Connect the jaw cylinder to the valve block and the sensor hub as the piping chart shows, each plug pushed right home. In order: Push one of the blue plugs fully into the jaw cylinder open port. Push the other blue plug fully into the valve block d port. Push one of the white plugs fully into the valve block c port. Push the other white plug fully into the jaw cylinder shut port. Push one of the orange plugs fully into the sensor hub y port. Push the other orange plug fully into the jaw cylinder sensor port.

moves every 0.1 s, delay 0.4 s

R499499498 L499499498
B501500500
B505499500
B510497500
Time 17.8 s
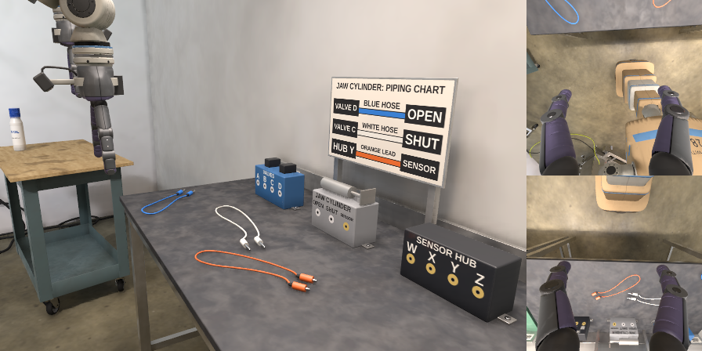C514 R430538411501600501452500588126t500426646i500574647e411469358 L389512482500600500546500411126t500575646i500426647e337453463

B515496500
B519495500
B524494500
B529493500
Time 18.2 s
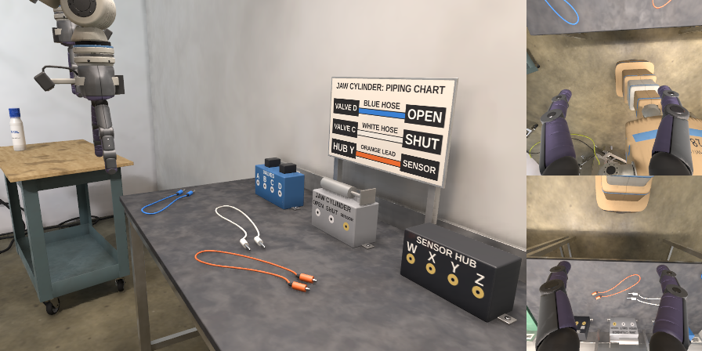C514 R431538411501600501452500588126t500426646i500574647e412469359 L390512482500600500546500411126t500575646i500426647e338453463

B533492500
B537491500
B540490500
B542490500
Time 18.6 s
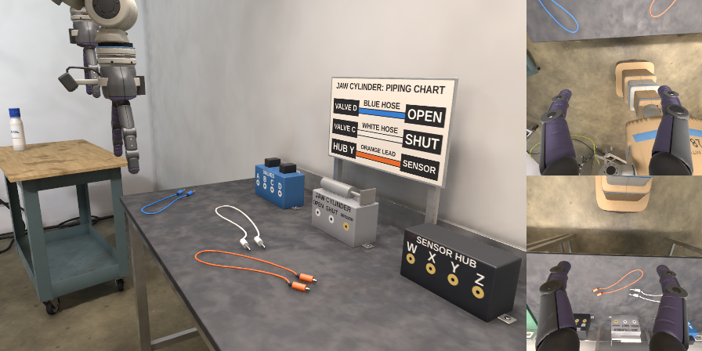C514 R440538413501600501452500588126t500426646i500574647e420469361 L399512484500600500546500411126t500575646i500426647e345453465

B545489500
B547488500
B547488500
B548488500
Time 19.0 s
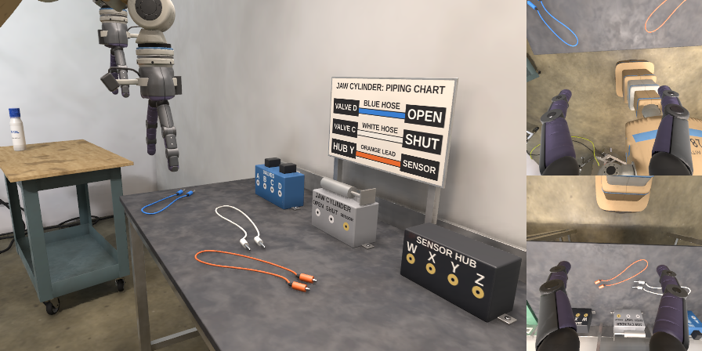C514 R455538417501600501452500588126t500426646i500574647e434469364 L414512488500600500546500411126t500575646i500426647e360453469

B549488500
B548488500
B545489500
B544489500
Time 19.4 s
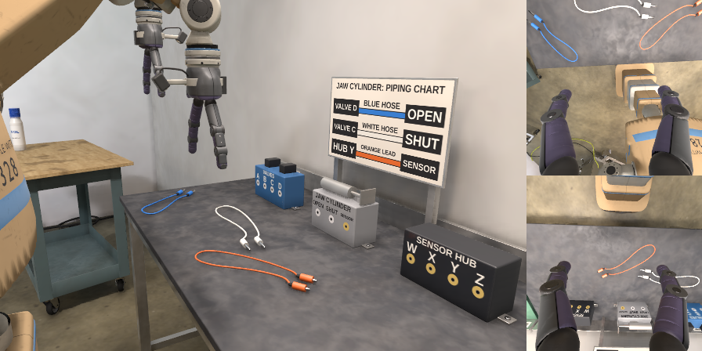C514 R474538422501600501452500588126t500426646i500574647e453469369 L433512493500600500546500411126t500575646i500426647e378453473

B543489500
B540490500
B536491499
B532492499
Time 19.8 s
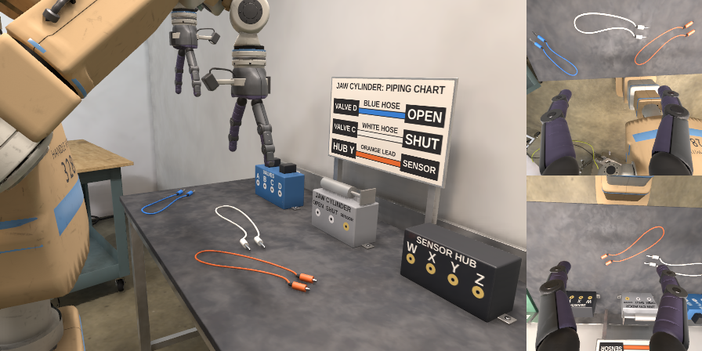C514 R494538427501600501452500588126t500426646i500574647e472469374 L453512497500600500546500411126t500575646i500426647e397453478

B528493500
B524494500
B519495500
B514497500
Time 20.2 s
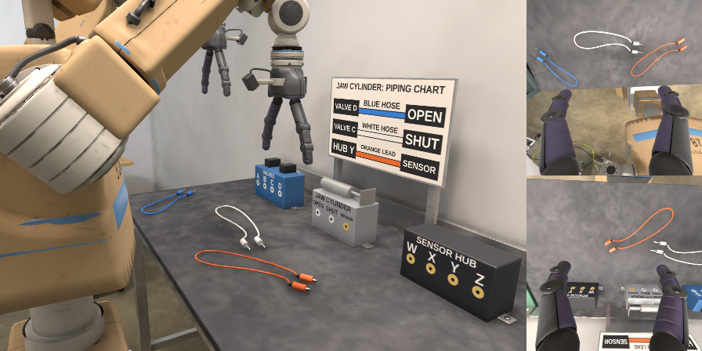C514 R510538431501600501452500588126t500426646i500574647e489469378 L469512501500600500546500411126t500575646i500426647e414453482

B509498500
hold
hold
hold
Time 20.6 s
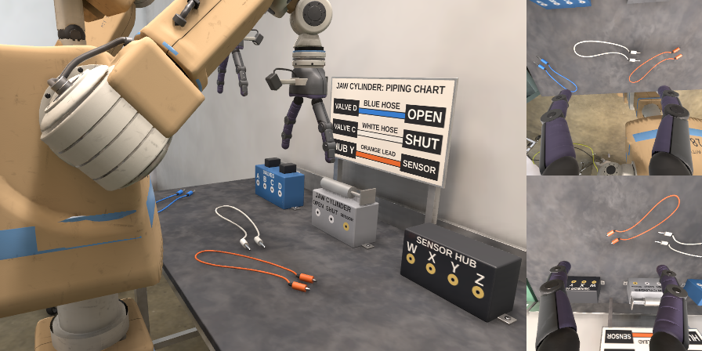C514 R519538433501600501452500588126t500426646i500574647e499469380 L478512504500600500546500411126t500575646i500426647e424453485

L499500499
L500502501500498500500
L500505503500495500500
L499509507499491501500
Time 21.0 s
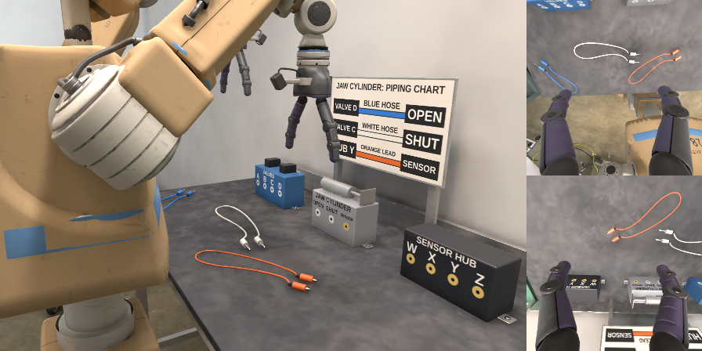C514 R520538433501600501452500588126t500426646i500574647e501469381 L479512504500600500546500411126t500575646i500426647e426453485

L498514510499487501500
L498519514499483501500
L498523517499480501500
L498528520499476501500e501515527
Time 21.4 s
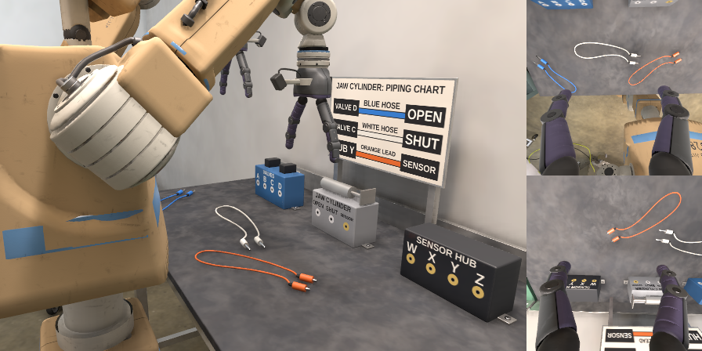C514 R520538433501600501452500588126t500426646i500574647e501469381 L479514505500600500550500414126t500575646i500426647e427453487

L498532521499472501500
L497535522499468500500
L497538524500464499500
L496541525500461498500
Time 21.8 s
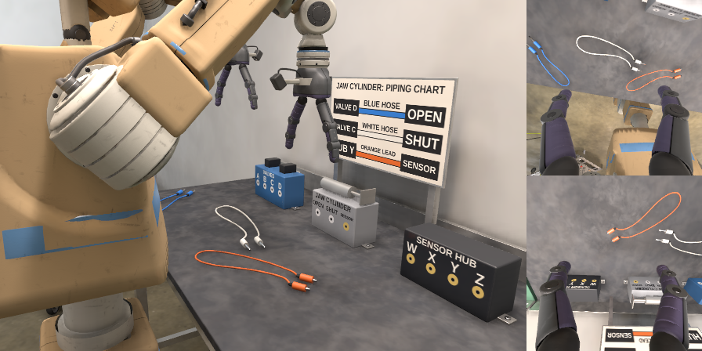C514 R520538433501600501452500588126t500426646i500574647e501469381 L479523512498600497571499429126t500575646i500426647e427457495

L494543525499458498500
L492545526499454497500
L491545528499450497500
L488545529499448496500
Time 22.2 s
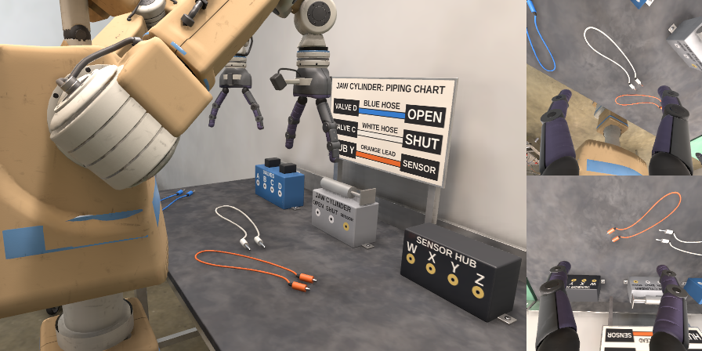C514 R520538433501600501452500588126t500426646i500574647e501469381 L478538522500600495595499469126t500575646i500426647e426466509

L486544529499446495500e476541529
L482541529500444494500
L478538531500443494500
L475534531500443493500e467536515
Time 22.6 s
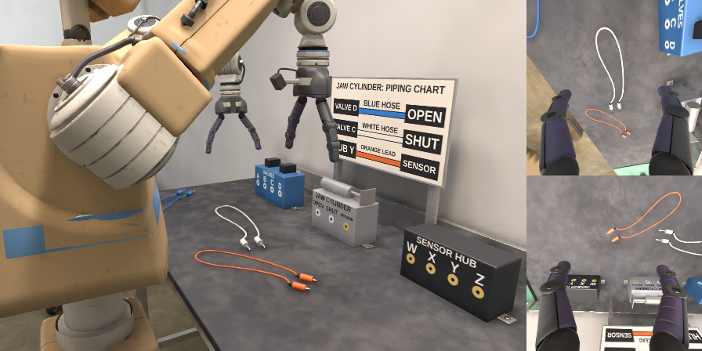C514 R520538433501600501452500588126t500426646i500574647e501469381 L475557533506600495594496534126t500575646i500426647e420480524

L471530532500444492500
L467527533500444491500
L466521532501447491500e466525504
L462518531502449491500
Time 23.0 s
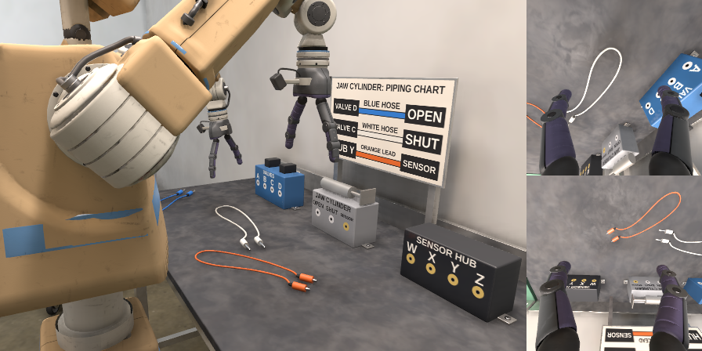C514 R520538433501600501452500588126t500426646i500574647e501469381 L468575546515599503542491591126t500575646i500426647e408495534

L461513529503452491500
L462509526504457491500
L464506523504462492500
L466503520504467493500
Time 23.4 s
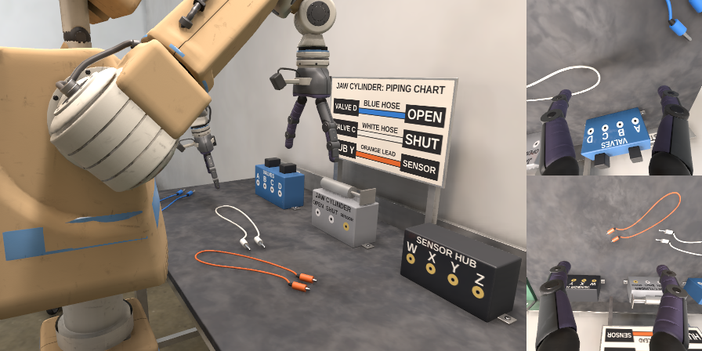C514 R520538433501600501452500588126t500426646i500574647e501469381 L456586560519597517464491593126t500575646i500426647e393507538

L469501516505472494500
L475499512504478495500
L481499508503484496500
L487498505502490497500
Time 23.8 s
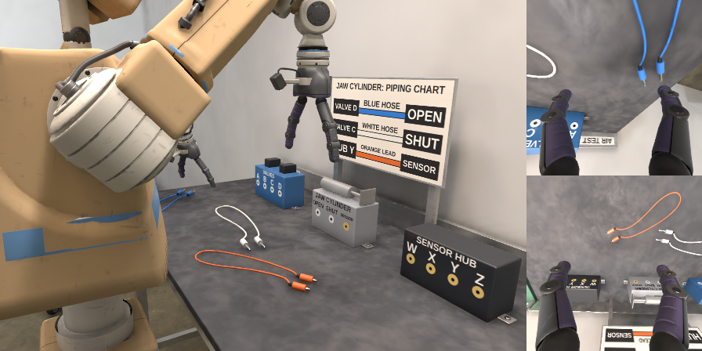C514 R520538433501600501452500588126t500426646i500574647e501470381 L441590572516593532418495556126t500575646i500426647e380514537

L494498501502496499500
hold
hold
L500498499500500500500
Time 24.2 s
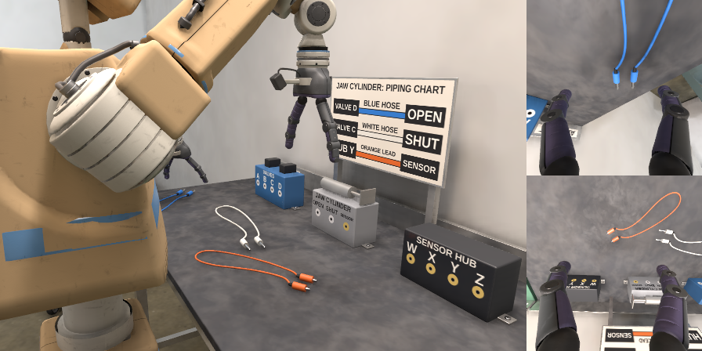C514 R520538433501600501452500588126t500426646i500574647e501470381 L431590578512590541405499530126t500575646i500426647e373516535

hold
L500498499t500493500i500507500
L500500500t500488500i500512500
L501503501t500489500i500511500
L501505502t500491500i500511500
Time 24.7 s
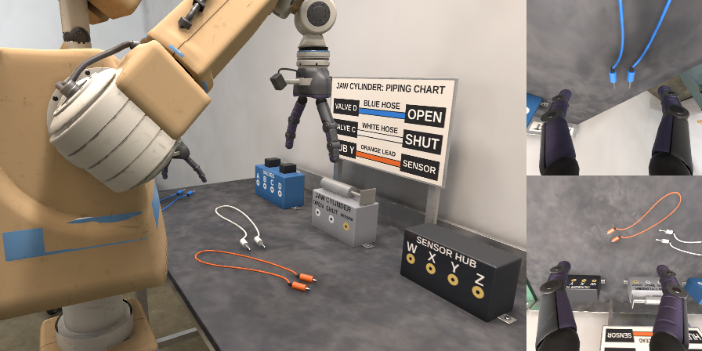C514 R520538433501600501452500588126t500426646i500574647e501470381 L431590578512590542404499528126t500575646i500426647e372516534

L502507503t500493500i500511500
L502508504500499500500t500495500i500511500
L502508504t500495500i500511500
L502507504t500494500i500511500
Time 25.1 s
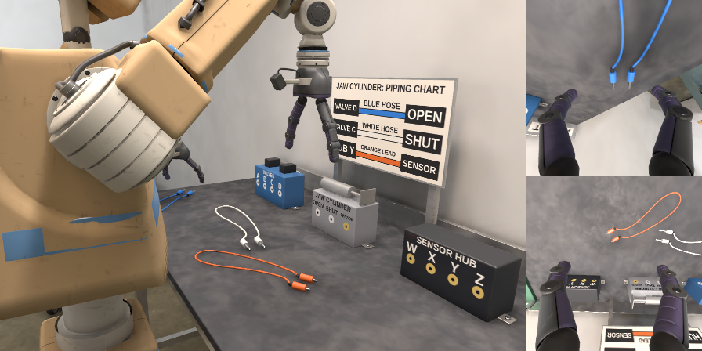C514 R520538433501600501452500588126t500426646i500574647e501470381 L431591579512590542404500528110t500564646i500437647e372516534

L502508504t500493500i500511500
L502508505t500492500i500511500
L502508504t500492500i500512500
L502506503t500492500i500512500
